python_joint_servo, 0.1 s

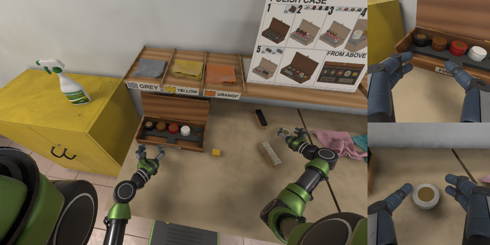R joints 43 16 81 65 -82 20, 645 -519 835, 91 -15 -39, -10 -98 15, 58, tips 0 -38 146, 12 37 146, -12 37 147. L joints 9 -46 138 65 -41 33, 403 213 890, 92 21 -33, 22 -98 0, 56, tips 0 37 145, 12 -36 147, -12 -36 147. Torso joints 534. Base. Camera 105 9 1531, 59 9 -80, 14 -99 0
right.servo_j([0.754, 0.284, 1.418, 1.131, -1.423, 0.356])
right.gripper.move(0.058)
right.move_thumb(0.000, -0.038, 0.146)
right.move_index(0.012, 0.037, 0.146)
right.move_middle(-0.012, 0.037, 0.147)
left.servo_j([0.156, -0.797, 2.407, 1.138, -0.715, 0.583])
left.gripper.move(0.056)
left.move_thumb(0.000, 0.037, 0.145)
left.move_index(0.012, -0.036, 0.147)
left.move_middle(-0.012, -0.036, 0.147)
torso.move(0.534)
base.move(0.000, 0.000, 0.000)

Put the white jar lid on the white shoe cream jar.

right.servo_j([0.755, 0.295, 1.395, 1.128, -1.415, 0.347])
right.move_index(0.012, 0.037, 0.147)
right.move_middle(-0.012, 0.038, 0.147)
left.move_index(0.012, -0.035, 0.146)
left.move_middle(-0.012, -0.037, 0.146)
